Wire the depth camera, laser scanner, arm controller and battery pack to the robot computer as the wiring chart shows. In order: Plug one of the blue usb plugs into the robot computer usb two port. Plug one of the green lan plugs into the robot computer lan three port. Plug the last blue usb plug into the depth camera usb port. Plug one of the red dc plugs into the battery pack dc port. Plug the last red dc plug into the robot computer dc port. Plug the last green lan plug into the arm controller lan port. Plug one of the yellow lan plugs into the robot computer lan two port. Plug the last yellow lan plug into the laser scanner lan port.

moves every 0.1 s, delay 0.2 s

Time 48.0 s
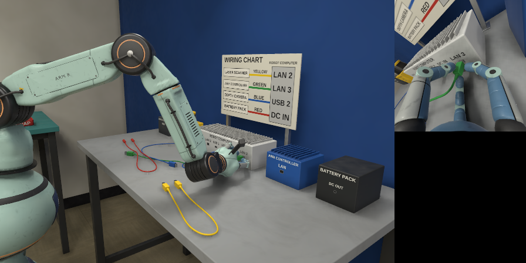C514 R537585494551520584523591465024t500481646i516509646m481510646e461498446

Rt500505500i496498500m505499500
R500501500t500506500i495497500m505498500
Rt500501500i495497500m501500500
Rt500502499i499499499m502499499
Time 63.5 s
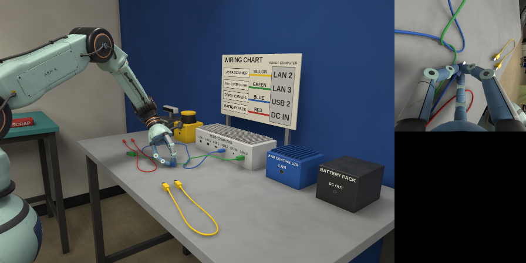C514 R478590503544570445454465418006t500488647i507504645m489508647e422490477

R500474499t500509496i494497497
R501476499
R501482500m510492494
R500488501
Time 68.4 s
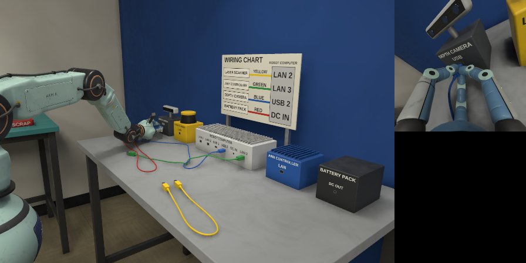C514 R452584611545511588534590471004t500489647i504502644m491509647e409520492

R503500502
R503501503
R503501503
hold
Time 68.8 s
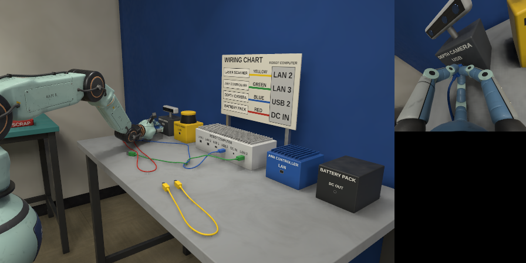C514 R452584612545511589534590471003t500489647i504502644m490509647e409521492

hold
Rt500510495i494496496m512490492
R504500503t500513493i490494493m516488489
Rt500514493
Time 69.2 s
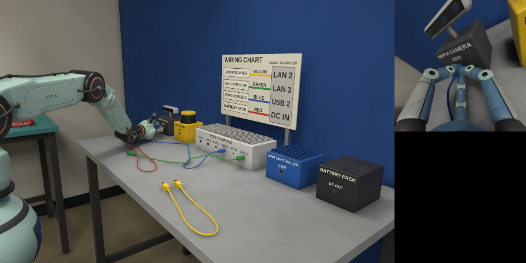C514 R452585612545511589534589471003t500489647i503502643m490509647e409522492

R504500503
R504500503
hold
R503501502
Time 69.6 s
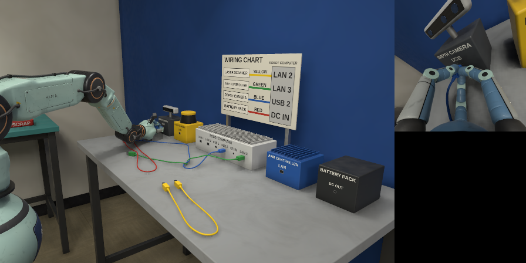C514 R453585612545511589534589471002t500489647i503502643m491508647e409522492

hold
hold
hold
R500501500t500511494i493495496m514489491
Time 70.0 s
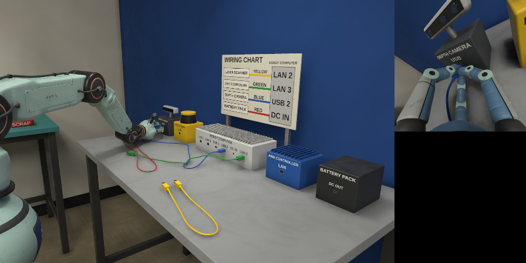C514 R453585612545511589534589472002t500489647i502502643m491509647e409522492

Rt500504497i501500500m506493495
R499500502499502502500t500495499i511506503m496499499
R496500502497504504500t500492500i514508504m492501500
R494501502496505505500t500493500i513508503m491502500
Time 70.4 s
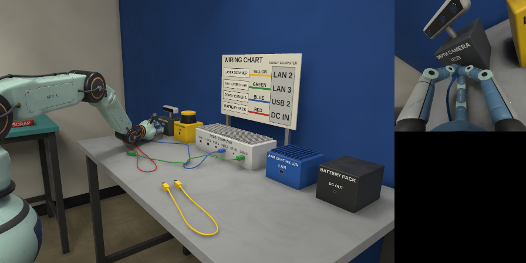C514 R453585612546511588534590471003t500488647i503502643m491508646e409522492

R494501502496505505500i507504502m492502501
R496501501497504503500t500499500
Rm496502501
R500501500500500500500
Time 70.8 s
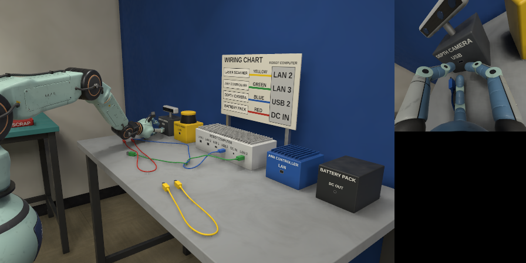C514 R451585613550519584525590464024t500480646i517510647m482509646e406520493

hold
Ri500500499m499502500
Rt500505500i495497499m504500500
R500500501i495497500m505499500
R500499501t500505500
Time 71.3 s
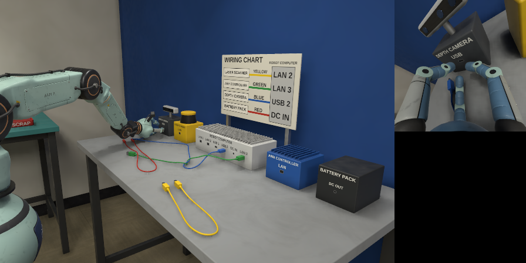C514 R451585613551520584524590464025t500480646i517510647m481509646e406519493

Rt500505500i496498500m504498500
Rt500504500i495497500m504498500
Rt500505500i495497500m504498500
Rt500505500i495497500m505498500
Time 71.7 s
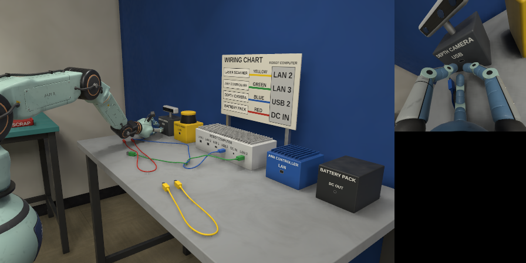C514 R451585613551520584525590464014t500487646i512507647m486508647e405520493

Rt500505500i495497500m505497500
Rt500505500i495497500m505497500
Rt500505500i494496499m505497500
Rt500503499i495497498m503498499
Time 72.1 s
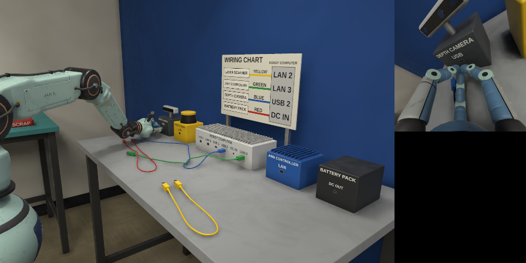C514 R451585613551520584525590464002t500492647i507504648m491506647e405520493

Rt500508496i491494494m509495495
Rt500509495i489493493m511494494
Rt500518489i478487483m522487485
Rt500520488i476486481m523486483
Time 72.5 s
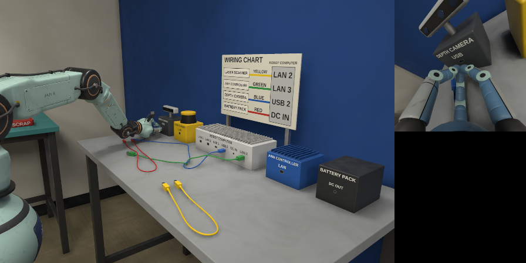C514 R451585613551520584525590464000t500494648i506504648m493504647e406520493

Rm523486482
Rt500520488i475485480m523486482
Ri476485481
Rt500519488
hold
hold
hold
Ri476485480
hold
Rt500520488
Ri475485480
hold
Rt500519488i476485481
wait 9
Rt500518489i477486482m521487483
Rt500507494i489493490m511493491
Rt500492499i505502497m495502498
Rt500485500i513507499m488507500
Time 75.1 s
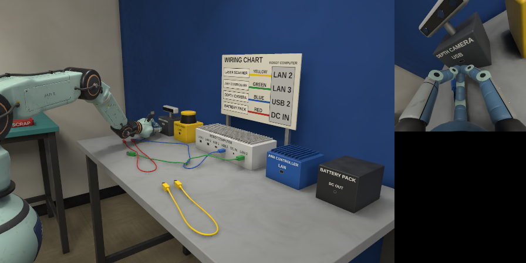C514 R451585613551520584525590464000t500495647i505504648m494504647e406520493

Rt500486501m488507501
hold
hold
hold
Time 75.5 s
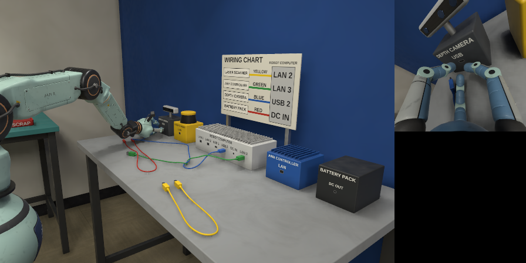C514 R451585613551520584525590464022t500480647i516509646m484509646e406520493

R501500498
R501500495
R501499489
R501498483
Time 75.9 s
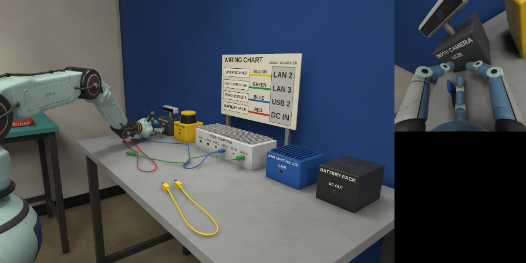C514 R451585612551520584525590464027t500478647i518511647m482510647e406519493

R500496477
R497490474
R493482474
R487473477
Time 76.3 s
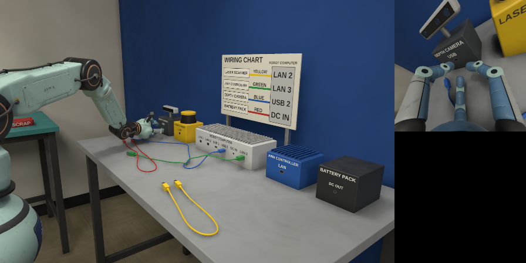C514 R451584604551520584525590464027t500478647i518511647m481511647e407512491

R483469481
R484472485
R488479489
R494491495
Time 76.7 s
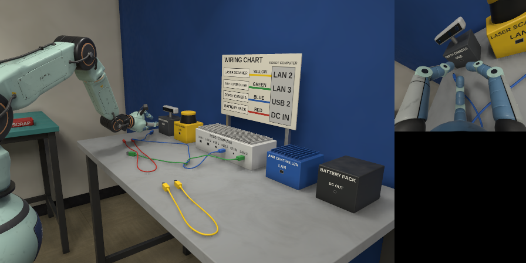C514 R445572594550520584525590464027t500478647i518511647m481511647e406495487

hold
R500500501
hold
hold
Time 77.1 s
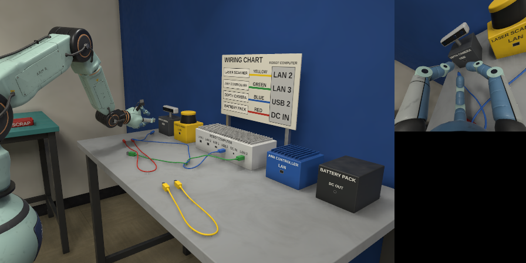C514 R443569592551520584525590464027t500478647i518511647m481511647e404489484

hold
hold
R500498501498500496500t500499500i501501500m499501500
R500495501495501492500
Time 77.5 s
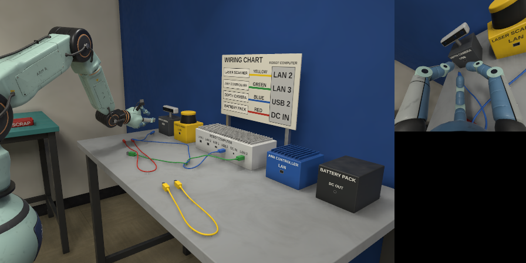C514 R443568592551520584525590464027t500478647i518511647m481511647e404489484

R500493503492502488500
R500493505489502484500i501500500
R499494506485502481500
R498495506483501480500
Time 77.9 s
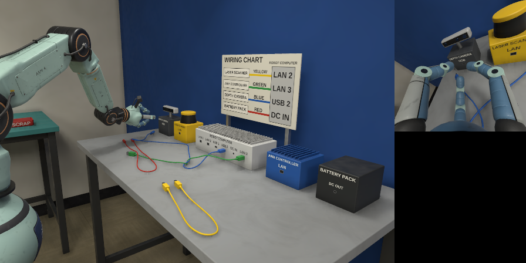C514 R443566593555520581537582455029t500478647i519511647m481511647e402489485

R498497507482501480500
R499499508481502481500
R498501509480501481500
R498504508480500482500
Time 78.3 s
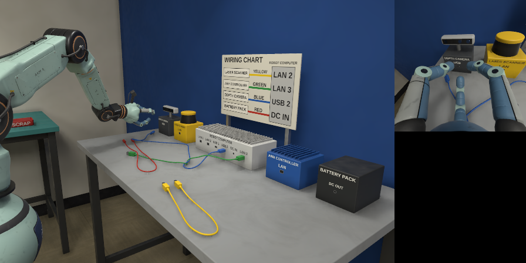C514 R443565596563522575556553437030t500478647i520511647m480511647e399490486

R498506509480500484500
R499509510479500485500
R499510509479499486500
R499512509478498487500
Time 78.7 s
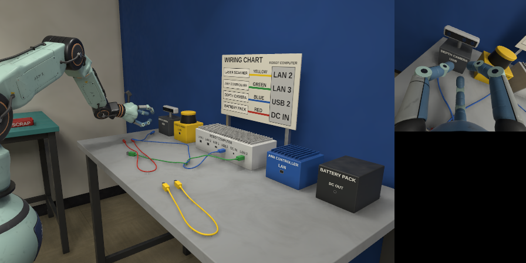C514 R442567600570527567565516426030t500478647i520511647m480511647e395495489

R500513509478497487500
R501513508479497488500
R502512507482497491500
R502510506484497493500
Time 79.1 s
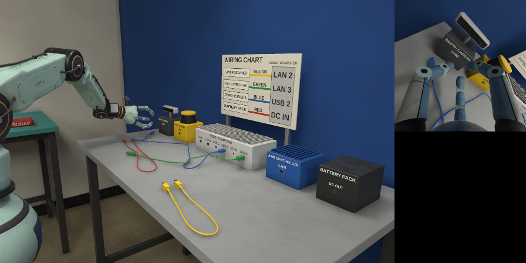C514 R442572603574533559567479429030t500478647i520511647m480511647e393504492

R502508504488497495500
R501506502491497497500
R501504501494498498500
R501502501
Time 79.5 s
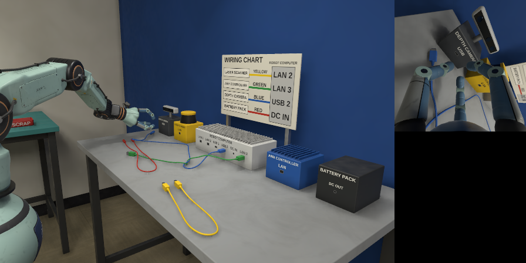C514 R443577606575538555566458438030t500478647i520511647m480511647e392512494

R501501501499500499500
hold
hold
hold
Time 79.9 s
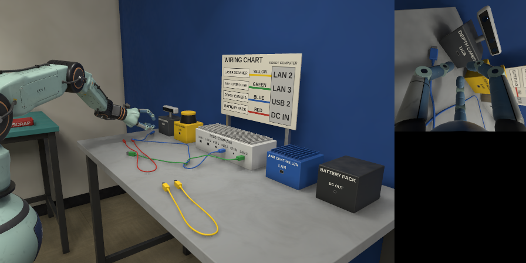C514 R443578606575539554566454441030t500478647i520511647m480511647e392514495

R500493500t500501500i499499500m501499500
R500486500
R500483500
R500483500
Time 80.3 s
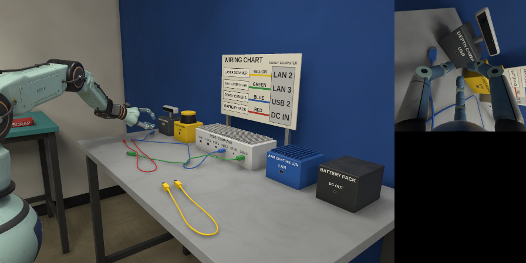C514 R443575606575539554566454441029t500478647i519511647m481511647e392513495

R500485500
R500489500
R500494500
hold
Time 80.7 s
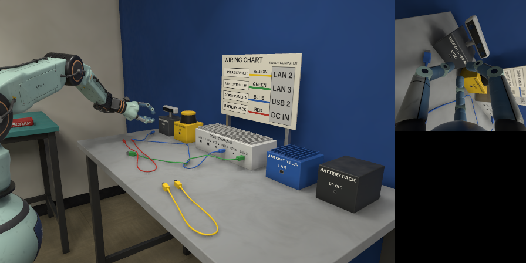C514 R443569606575539554566454441027t500478647i519510647m481511647e392508494

hold
hold
B500504500
B500511500
B500519500
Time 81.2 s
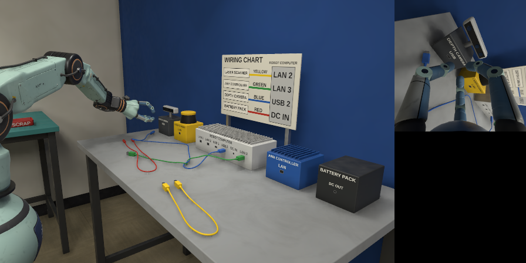C514 R443568606575539554566454441027t500478647i519510647m481511647e392507493

B500526500
B500530499
B500531499
B500530500
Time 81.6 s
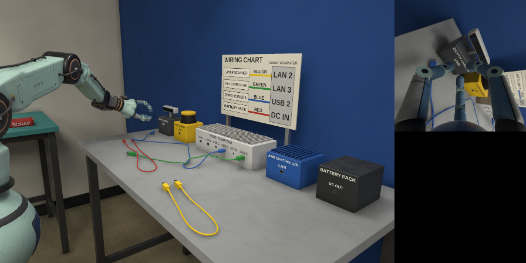C514 R438568613575539554566454441027t500478647i519510647m481511647e388507499

R500500500 B500527500
B500523500
B500517500
B500509500
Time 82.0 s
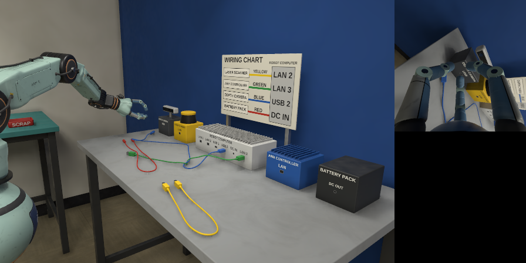C514 R431568624575539553566454441027t500478647i519510647m481511647e380507510

hold
hold
hold
hold
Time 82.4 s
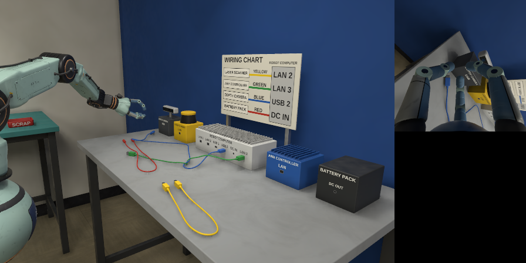C514 R429568627575539553566454441027t500478647i519510647m481511647e377507514

hold
hold
hold
R502497498499494500500
R504494495498488501500
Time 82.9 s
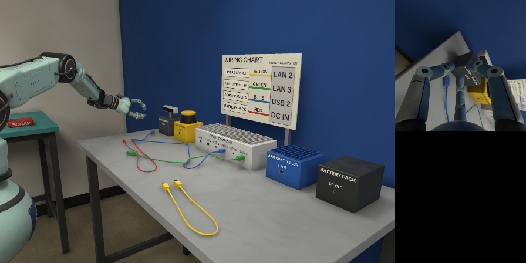C514 R429568626575539554566454441027t500478647i519510647m481511647e378507514

R506493491498485502500
R507495489497483503500
R508498486496483505500
R509501483495484507500
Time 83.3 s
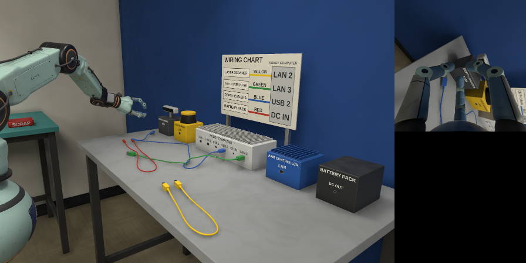C514 R430566625566541563574453452027t500479647i519510647m481511647e382497510

R511504481494484508500
R512506481493485508500
R513509482491486508500
R512510483490487507500
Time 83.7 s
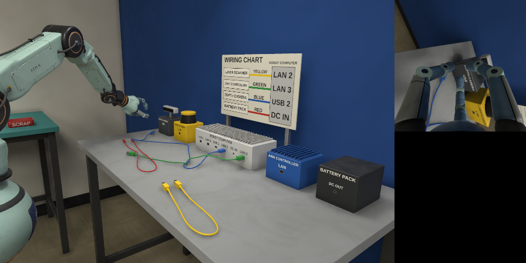C514 R433567618545550574587458476027t500479647i519510647m481511647e391485502

R510510486490489506500
R510512488489491504500
R509512491489493503500
R507511494489494502500
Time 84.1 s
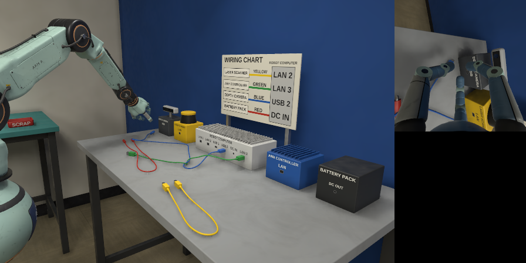C514 R438571611525564573594465498027t500479647i519510647m481511647e399482497

R505510496490494501500
R504508499492495500500
R502505501494497499500
R501502501
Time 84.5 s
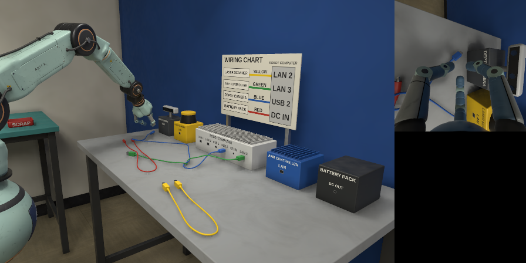C514 R440577607516576563594469513027t500479647i519510647m481511647e403485498

hold
hold
R499503504500502500500
R499507509500505500500
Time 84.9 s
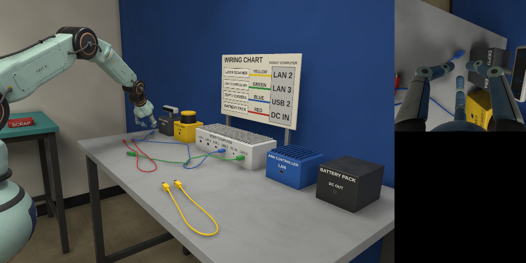C514 R441578607515579560593469517027t500479647i519510647m481511647e403487499

R499511513500508500500
R499512516500510500500
R498515517500512500500
R500516515500512500500
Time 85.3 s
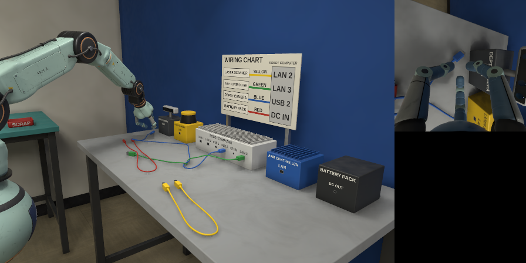C514 R441581611519579558595469511027t500479647i519510647m481511647e402492502

R501514512501511500500
R501512509501509499500
R501509505500506499500
R500505502500504500500
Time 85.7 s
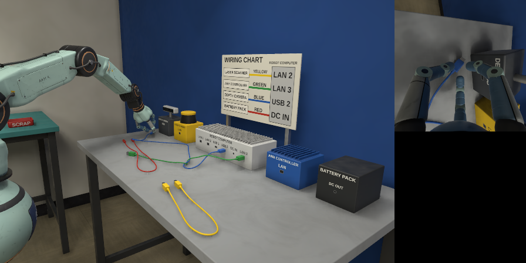C514 R441587617528579554595470495027t500479647i519510647m481511647e399503507

R500502501
hold
hold
hold
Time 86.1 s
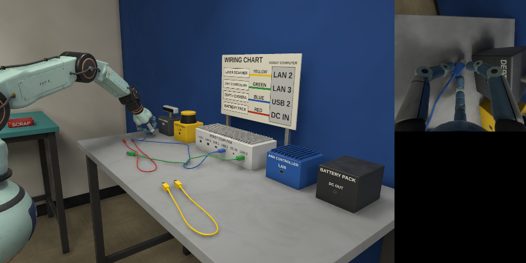C514 R441590618532579552595470488027t500479647i519510647m481511647e398507509

Rt500506500i496498500m504498500
hold
Rt500506500i495498500m505498500
Rt500506500i495498500m505497500
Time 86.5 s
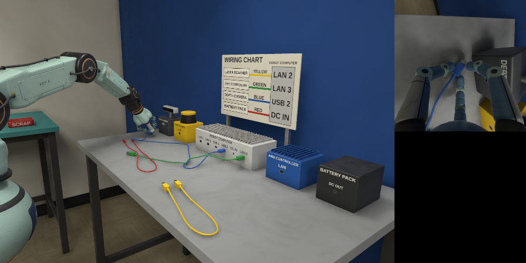C514 R441590618532579552594469488025t500480647i518510647m482510647e398507509

Rt500506500i496498500m505497500
Ri495497500m502498500
Rt500500499i498498500m500499499
Rt500506497i495497497m506495496
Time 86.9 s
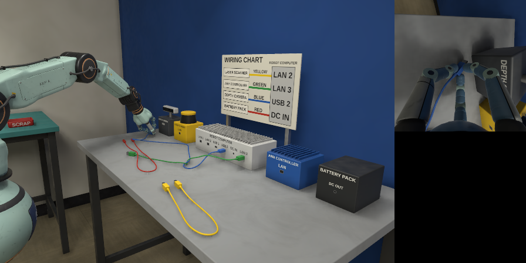C514 R441590618532579552594469488013t500487648i512507647m487508647e398507509

Rt500510495i491495494m511493494
Rt500513494i489494493m513491493
Rt500510495i492496496m510491494
Rt500510495i493496496m510490493
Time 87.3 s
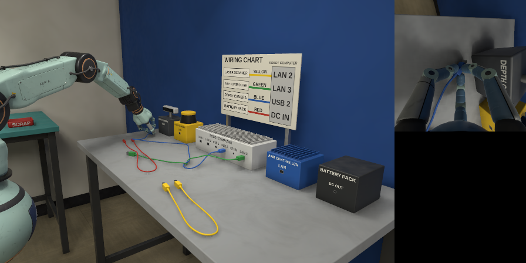C514 R441590619532579552594469488009t500488647i510505646m489508646e398507509

hold
R500498500i494497497m509490494
R500493500
R500484500t500509495i496498498m508489494
